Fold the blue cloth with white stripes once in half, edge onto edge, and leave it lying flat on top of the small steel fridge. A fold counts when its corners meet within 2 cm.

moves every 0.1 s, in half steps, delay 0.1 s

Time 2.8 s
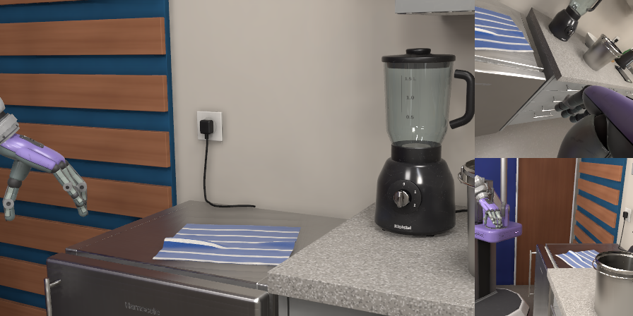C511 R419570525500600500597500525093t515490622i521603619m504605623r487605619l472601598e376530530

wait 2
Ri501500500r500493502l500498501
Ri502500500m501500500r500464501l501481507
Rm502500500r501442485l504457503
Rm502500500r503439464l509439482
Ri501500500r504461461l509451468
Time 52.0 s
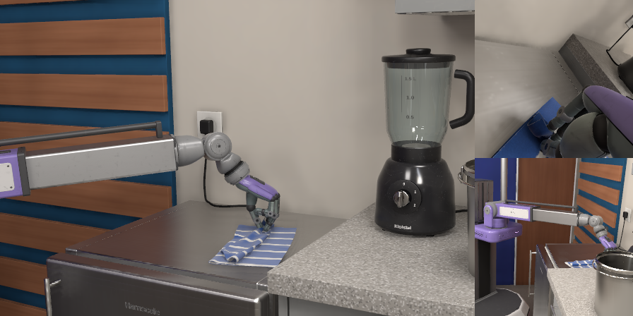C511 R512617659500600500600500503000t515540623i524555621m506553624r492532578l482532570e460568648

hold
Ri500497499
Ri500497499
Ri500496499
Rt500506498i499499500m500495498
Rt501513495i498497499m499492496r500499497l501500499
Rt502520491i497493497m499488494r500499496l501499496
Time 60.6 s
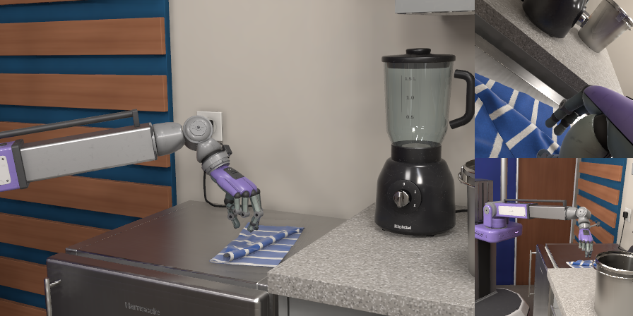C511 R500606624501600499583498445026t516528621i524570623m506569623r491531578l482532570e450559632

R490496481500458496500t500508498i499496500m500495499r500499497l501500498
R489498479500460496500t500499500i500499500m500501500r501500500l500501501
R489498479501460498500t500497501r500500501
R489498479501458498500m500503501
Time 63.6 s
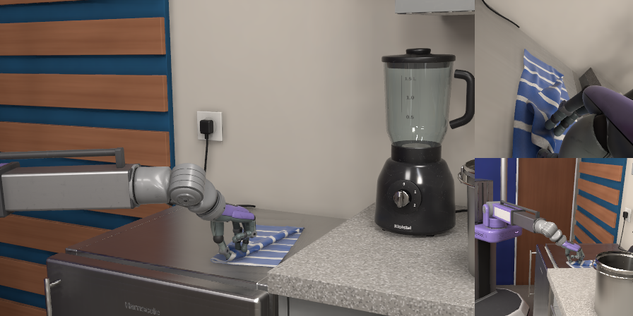C511 R495616608513598516565480573026t515527622i524568623m506568623r491531578l482533571e448573581

R496502500480488514500
R494500500482488514500t500505500i500496500m500494500
R494498500485490511500t500505500i500496500m500494500
R494498498491494507500i500496500m500494500
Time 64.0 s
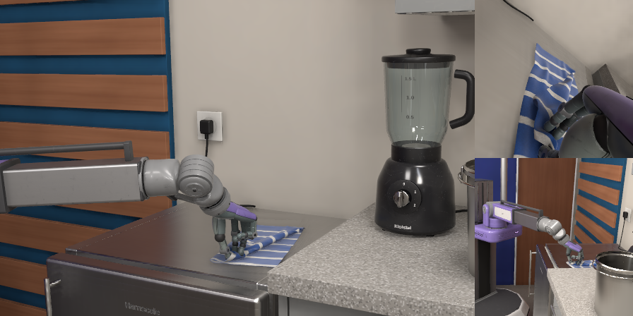C511 R494617608504600505560494580016t515532622i524564623m506562623r491531578l482533571e453570584

R494498498494498504500t500504500i500496500m500494500
R493498497t500504500i500496499m500494500
R494496498t500504500i500496499m500494500
R495496496t499505500m500494500
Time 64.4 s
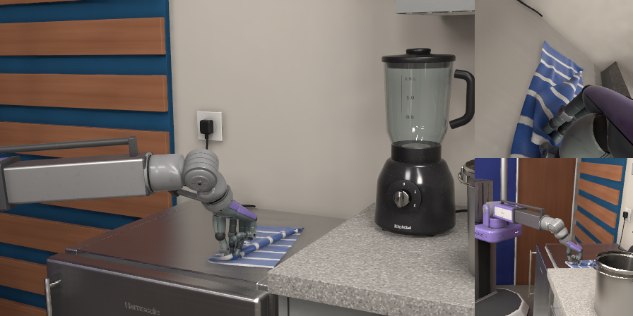C511 R493617608500600500558500581005t516537622i524560622m506555623r491531578l482533571e454568585

R497498497t499505499i500501500m500494499
Rt500506499
Rt500507499
Rt500502499m499497499
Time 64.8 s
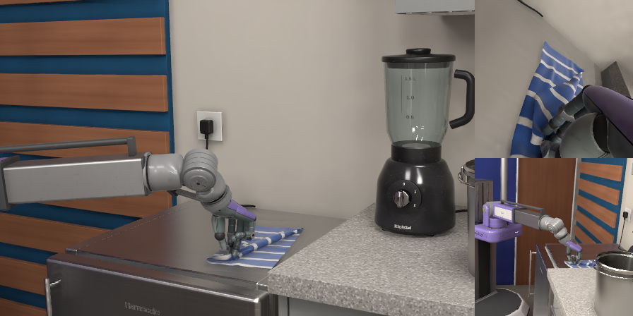C511 R492617607500600500558500581001t515539623i524559622m507552624r491531578l482533571e454568585

hold
Rt500509497i500502501m499493497r500500499l501500500
Rt501517494i499499500m499490495r500499496l501499497
Rt502522490i499495498m498487493l502499496
Ri499494498m498487493r500499496
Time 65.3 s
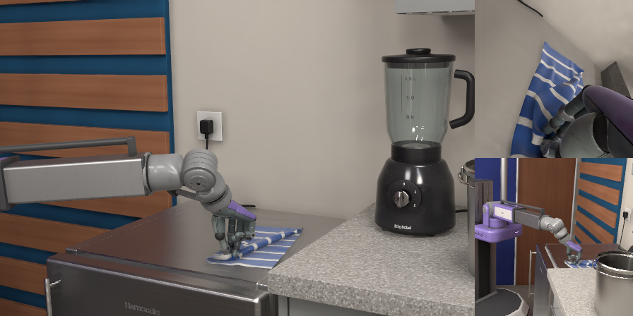C511 R492617607500600500558500581000t516540623i523559622m507552625r491531577l482532569e454568585

Rt501521490r500499496l502500496
Rr500499496l501499496
Rr500499496l501499496
Rt501519491r500499496l501499496
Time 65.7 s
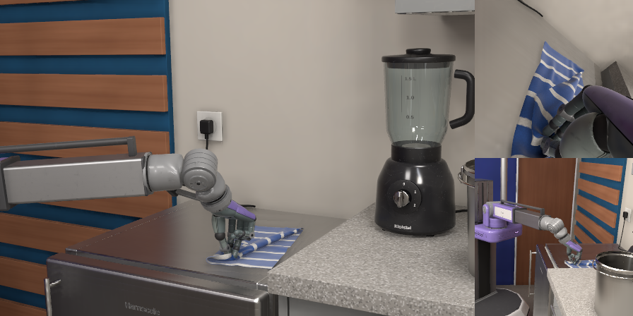C511 R492617607500600500558500581000t517542622i523556621m507552625r492529572l483531562e454568585

Rr500499496l501500496
Rr500499496
Rr500499496l500500498
Rr500500496l500500498
R498496499500502500500r500500496
R499490497501514498500
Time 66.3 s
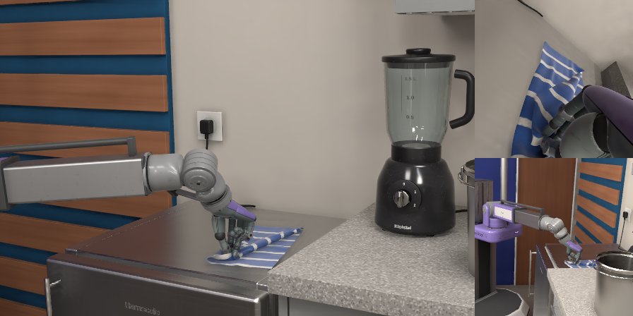C511 R492617607500600500558500581000t517542622i523556621m507552625r492528566l483531557e454568585

R500486496503528499500r500500497
R500486496502536501500
R502490494500538500500
R502492494500536500500
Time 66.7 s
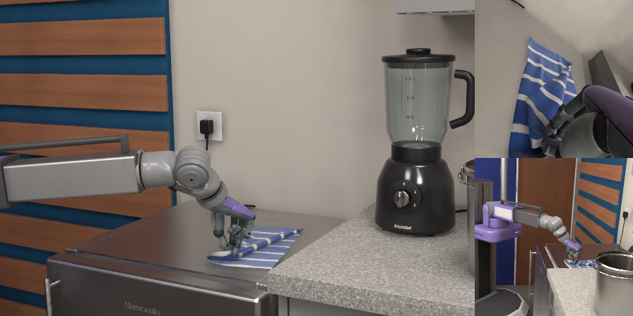C511 R493615606500600501575500567000t517542622i523557621m507552625r492528565l483531557e449567587

R502492494500536500500
R502494494500536500500
R502494494498538499500
R502496494499538497500
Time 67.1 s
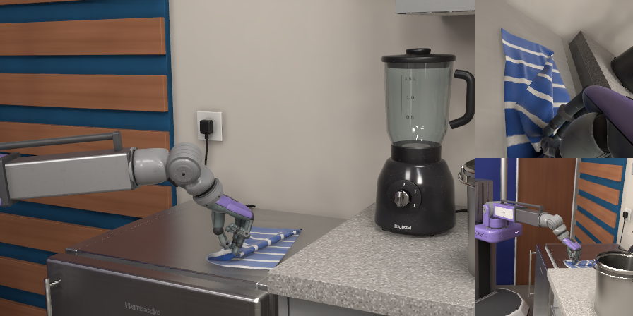C511 R493614606500600501587500549000t517542622i523557621m507552625r492528565l483531557e446566590

R501496496499536497500
R501498496500536500500
R501496496500536500500
R502496494500538500500
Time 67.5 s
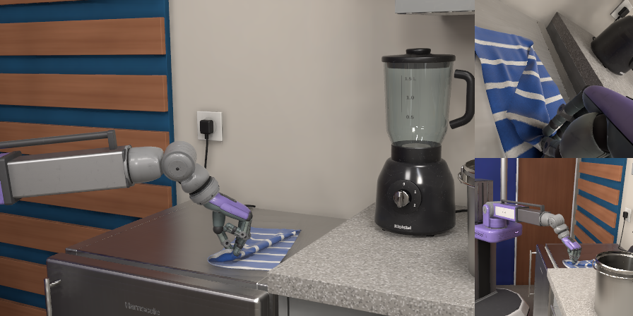C511 R494614605500600501598500522000t517542622i523557621m507552624r492528565l483531557e443566595

R500498496500536500500
R501498496500536500500
R501498496498536499500
R501498496498538499500
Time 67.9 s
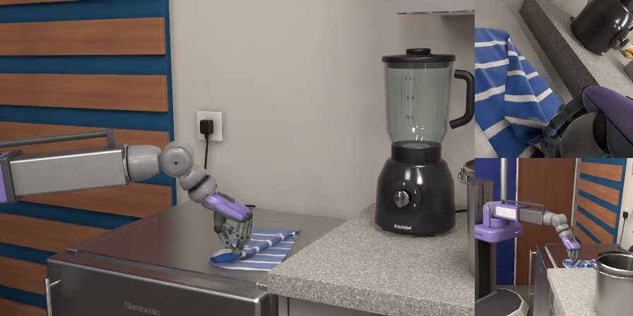C511 R495614604500600501600500496000t517542622i523557621m507552624r492528565l483531557e441566601

R501498496500534500500
R501498498500522500500
hold
hold
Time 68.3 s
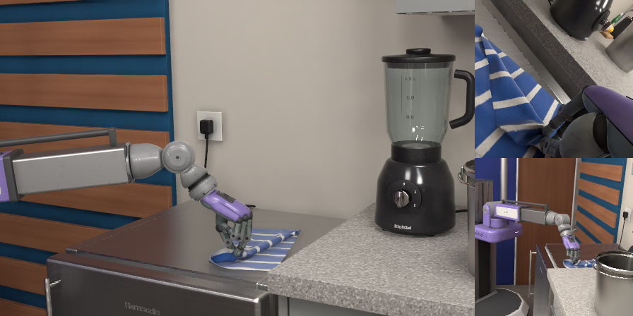C511 R495614603501600501598500480000t517543622i523557621m507552624r492528565l483531557e442566604

hold
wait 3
R506500496500510500500
R514502492499520502500
R520504493499526502500
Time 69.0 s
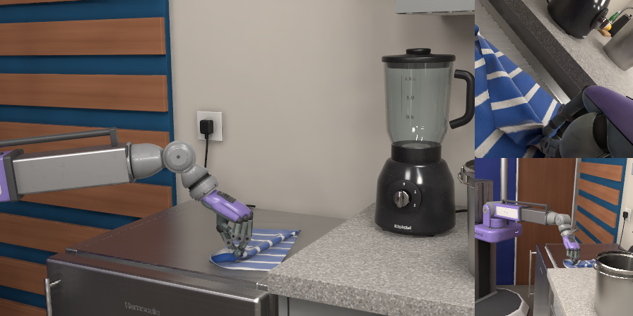C511 R496614603500600501597500476000t517543622i523557621m507552624r492528565l483531557e442566605

R519506495498524499500
R515508495498522499500
R511508494500518500500
R507504494500512500500
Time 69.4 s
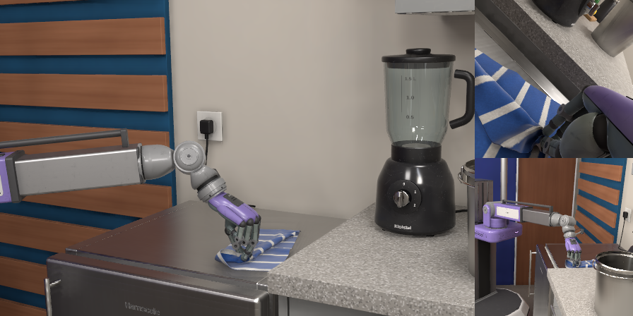C511 R500616602500600500592500460000t517543622i523557621m507552624r492528565l483531557e448567608

hold
hold
hold
R497498501t500516493i500499500m499489494r500501500l500500502
R496498500t499504497i500503501m500500498r500501505l500501504
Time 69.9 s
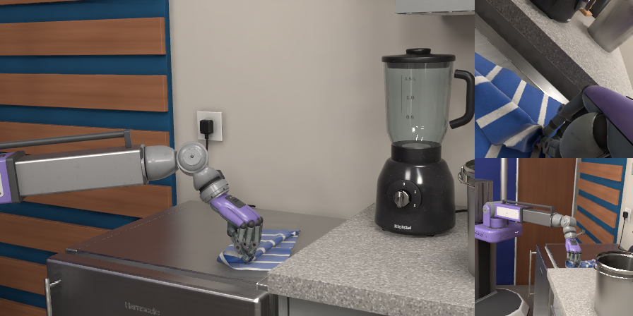C511 R500616602500600500591500458000t517543622i523557621m507552624r492528565l483531557e448568609

Rt498491499i500507501m499509498r499503508l500501511
R494498500t497486500i500508501m499513499r499502510l500501508
Rt497484501m499514499
Rt499491501m499508500r500501505l500500502
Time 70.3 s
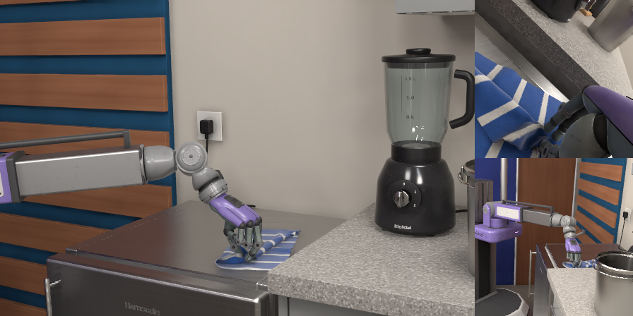C511 R500616602500600500591500458018t515531622i523565623m507564623r491531575l483532565e448568609

R501498498t500497501m499502500l500501502
Rm500499500l500501505
R501498498t500501500
R501498498
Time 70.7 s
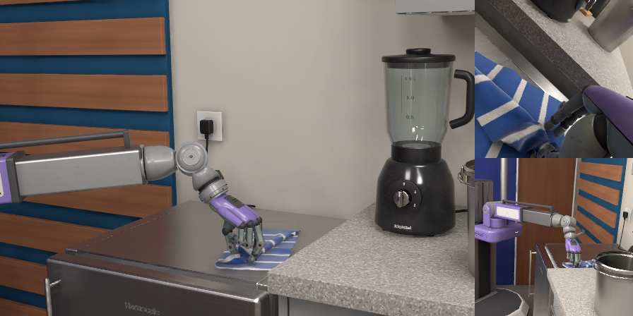C511 R500616602500600500591500458023t515528622i523566623m506566623r492532578l483532569e448568609

R501496498
R501494498
hold
hold
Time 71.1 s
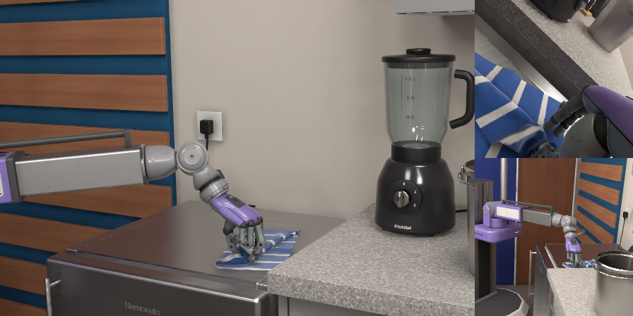C511 R500616602500600500591500458022t515529622i523566623m506566623r492532579l482532570e448568609

hold
R496486499t500497500i500503500m500503500
R496474499
R495466507500494500500
R497466518500488500500
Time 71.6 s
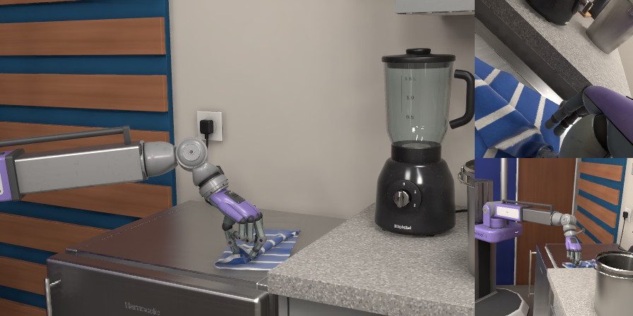C511 R500613602500600500591500458027t515527622i523569623m506569623r492532579l482532570e448566609

R499472530500482500500
R501478537501478498500
R500486539503478499500
R500494534502480501500l500500501
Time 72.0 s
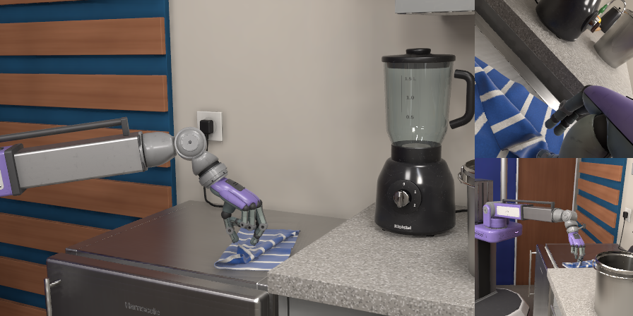C511 R500608609500600500596500472028t515526622i523569623m506569623r492532579l482532570e447561611

R501500520500488500500
R500500506
hold
hold
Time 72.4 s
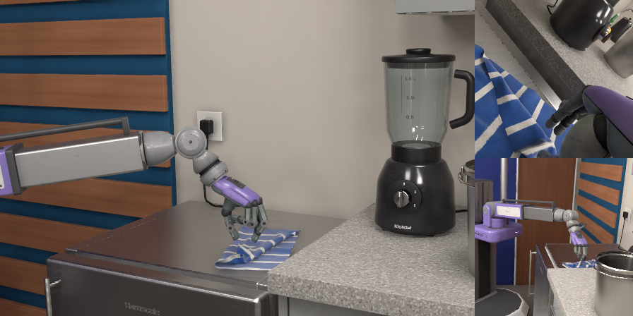C511 R501608611500600500597500477028t515526622i523569623m506569623r492532579l482532570e448561612

R495500502500512500500
R491504507500526500500
R488506508502534501500
R488508508500534500500
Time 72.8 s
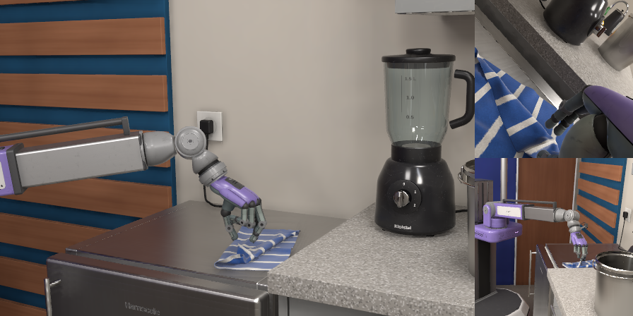C511 R500609612500600500594500466028t515526622i523569623m506569623r492532579l482532571e447561615

R491508507500534500500
R492510505500534500500
R494516504500530500500
R495522502500524500500
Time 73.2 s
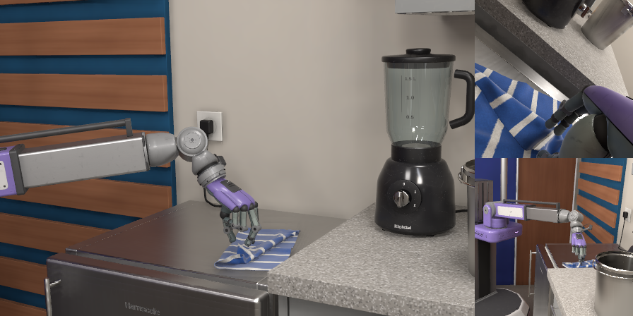C511 R498612614500600501582500443028t515526622i523569623m506569623r492532579l482532571e448564623

R498526499500518500500
R501522496500512500500
R501512496
hold
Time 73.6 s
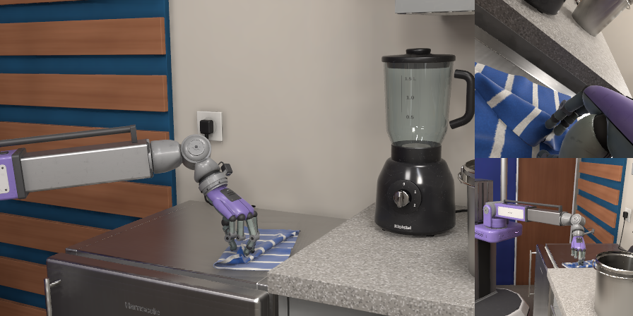C511 R498616614500600501577500436028t515526622i523569623m506569623r492532579l482532571e449567624

hold
R498498499
hold
Rt500504500i500498500m500496500
R501500498t500505500i500497500m500495500
R501500496t500505500i500497500m500495500
R502498494t500505500i500496500m500495500
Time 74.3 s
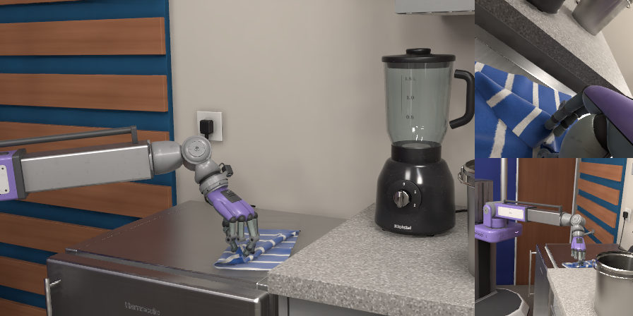C511 R499617614500600501577500436021t515530622i523567623m506565623r492532579l482532571e450568624

R502498494t500504500m500495500
Rt500504500i500496500m500495500
R501498496t500504500i500496500m500495500
R501498496t500504500i500496500m500495500
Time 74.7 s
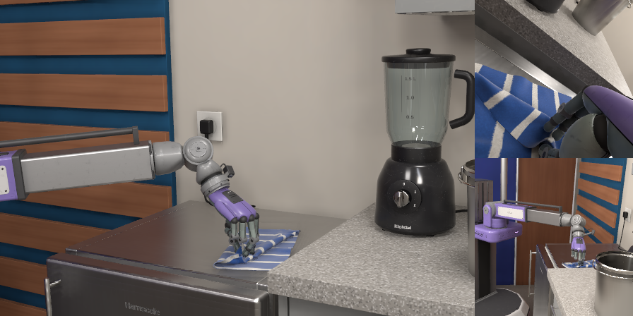C511 R499617613500600501577500436012t515534622i523563623m506560623r492532579l482532571e450568624

R502498494t500504500i500496499m500495500
R502498494t500504500i500496499m500494500
Rt500504500m500494500
Rt500505500i500501500m500494500
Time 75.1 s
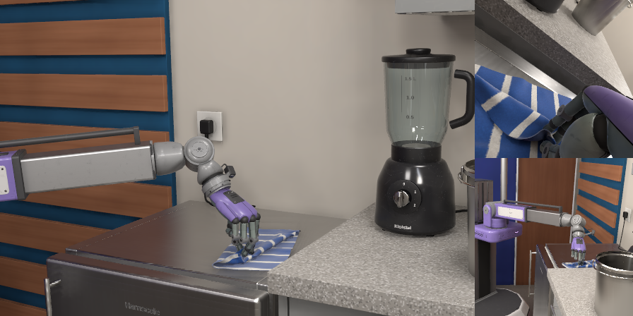C511 R500617612500600501577500436002t515539622i523558622m506554623r492532579l482532571e451568623

Rt500505499m500494499
Rt500507499
Rt500503499m499496499
Rm499497498
Rt500510496i500502500m499492496r500499498l500500499
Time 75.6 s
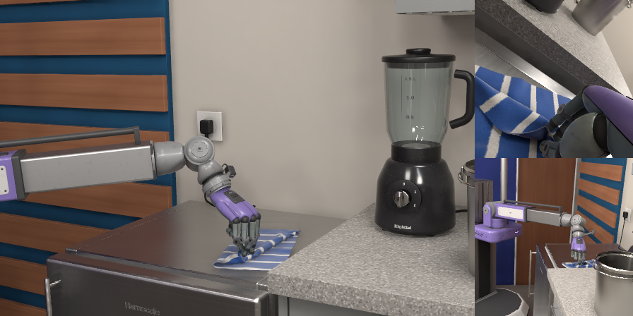C511 R500617612500600501577500436002t515539623i523559622m506552625r492532579l482532570e451568623

Rt501517493i499499500m499489495r500499496l501499497
Rt502522490i499495499m498486493l501499496
Rr500499496l502499496
Rr500499496l502499496
Rr500499496l501500496
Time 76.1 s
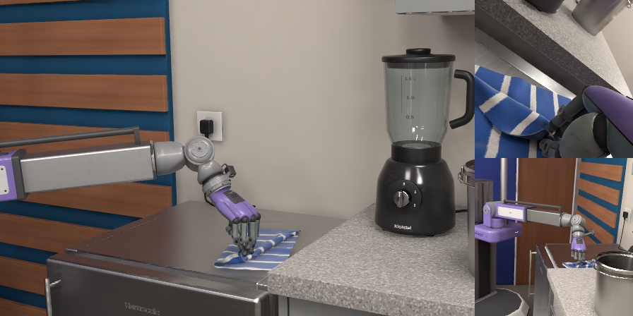C511 R500617612500600500577500436000t517540623i523557622m508552625r492531575l483531566e451568623

Rr500499496l501499496
Rr500499496l501499496
Rr500499496l501500497
Rr500499496
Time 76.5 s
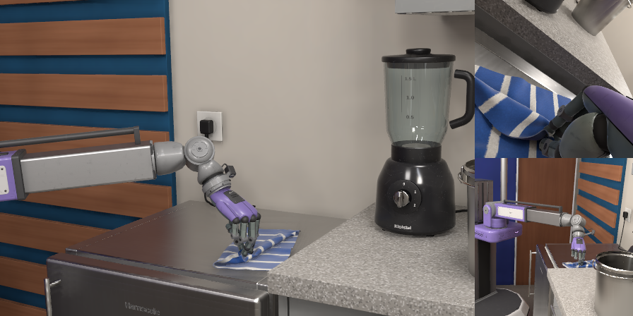C511 R500617612500600500577500436000t517540623i523556621m509552625r492529570l484530560e451568623

R503486499r500499496l500501498
R507472498499498502500r500499496
R511462494502486505500r500500496l500501499
R514462491504474506500l500500499
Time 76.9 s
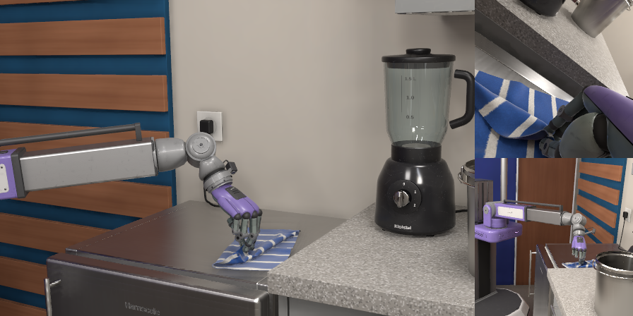C511 R501614612499600500578501437000t517540623i523556621m509552625r492528567l484531558e452566623

R518468488505464508500r500500497
R520476488506462511500r500500497
R520482486506464511500
R520488486506464511500
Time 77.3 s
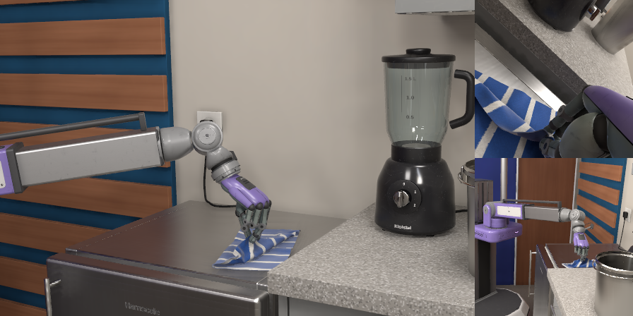C511 R505608610492600503590509457000t517540623i523556621m509552625r492528564l483531556e456559616

R521494484505464510500
R521496484505464510500
R515498489503476508500
hold
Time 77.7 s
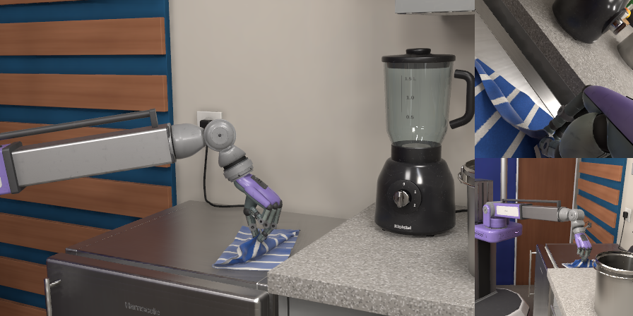C511 R509607607484599503597517480000t518541623i523556621m509552625r492528564l483531556e463557608

hold
hold
hold
hold
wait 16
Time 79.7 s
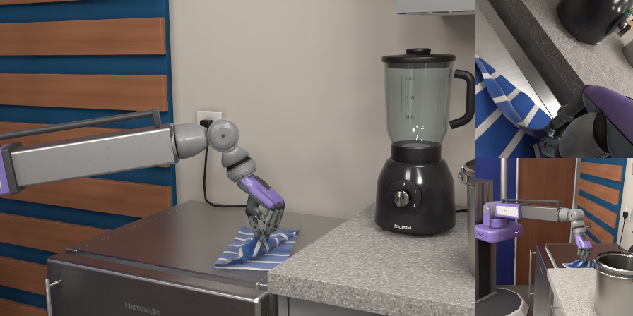C511 R509607607483598503597517482000t519542622i523557622m508551624r492528564l483531556e465556606

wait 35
R499496497501486496500
R499496497501474492500
R500496496500468489500
R500496496500468489500
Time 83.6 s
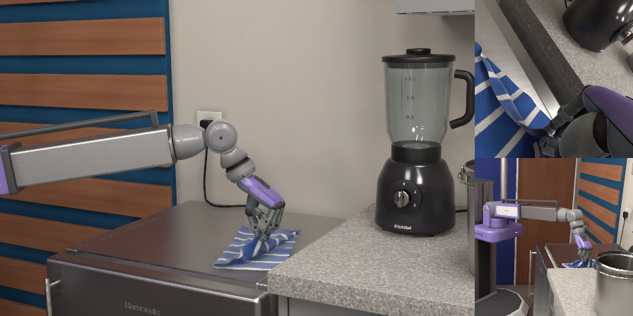C511 R509607607487599501599513496000t519542622i523557622m508551624r492528564l483531556e463557603

R500496496502468490500
R500498496502468490500
R499498497501466492500
R500498496503466493500
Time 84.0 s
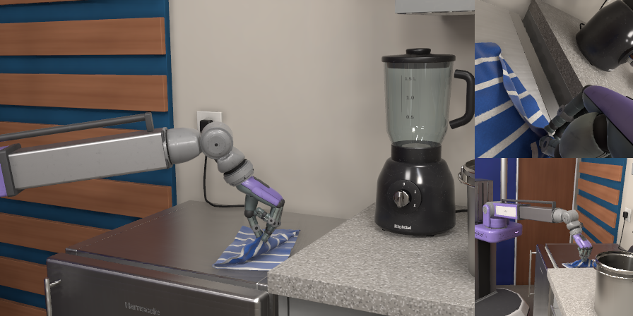C511 R510607606492600499598508516000t519542622i523557622m508551624r492528564l483531556e462558600

R500498496502466494500
R500498496504468495500
R501498496504468495500
R501498496504466495500
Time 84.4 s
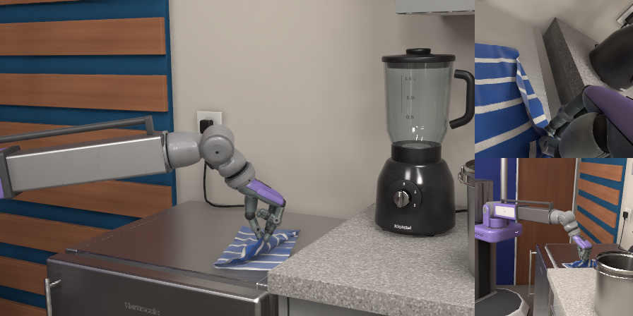C511 R510607606496600499592504538000t519542622i523557622m508551624r492528564l483531556e462559594

R501500496502466494500
R500500496502468494500
R499498497501480496500
hold
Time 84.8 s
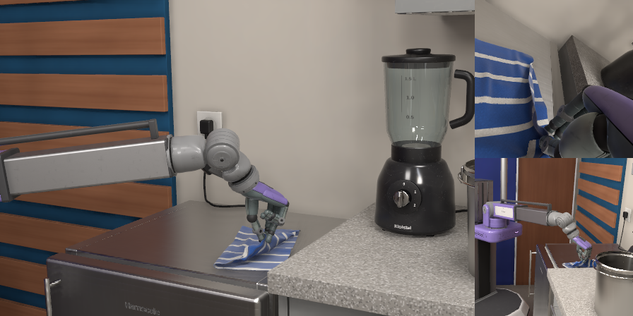C511 R511608605500600500582500558000t519542622i523557622m508551624r492528564l483531556e465560588

hold
hold
R509508493498512506500
R517520489496524509500
R520528488495532509500
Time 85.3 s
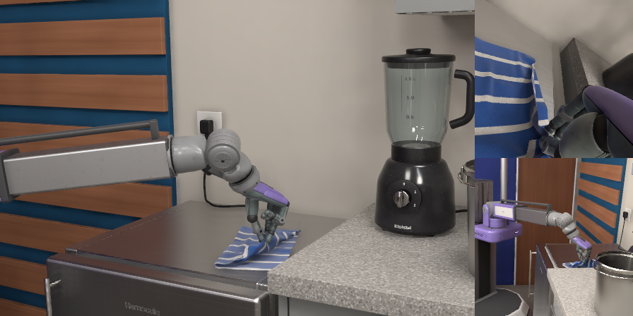C511 R512609604498600499584502555000t519542622i523557622m508551624r492528564l483531556e467561588

R515528489495532507500
R512526492497530503500
R509522493497526501500
R504512495497518501500
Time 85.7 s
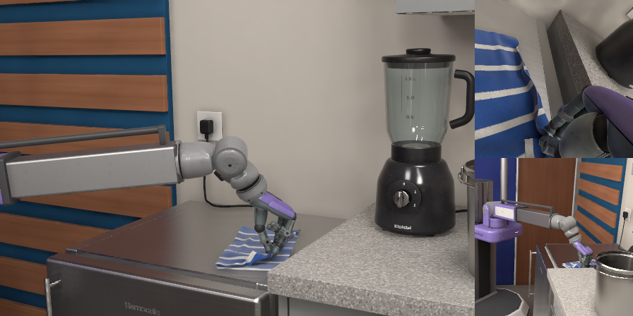C511 R515614602493600498592507538000t519542622i523557622m508551624r492528564l483531556e469564591

R499502497500508500500
R498498499
hold
hold
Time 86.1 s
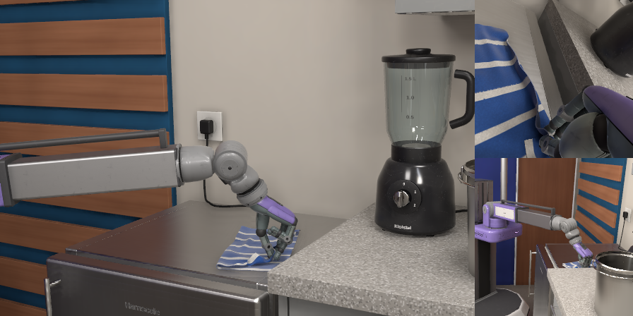C511 R516616602493600498595507530000t519542622i523557622m508551624r492528564l483531556e469566592

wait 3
Rt498514493i500499499m497490494r499501501l500500502
Rt497503497i500502500m498500497r499500504l500500505
Rt496491500i501506501m499510499r499502509l499501509
Rt496488501m499514500r500501507l500501509
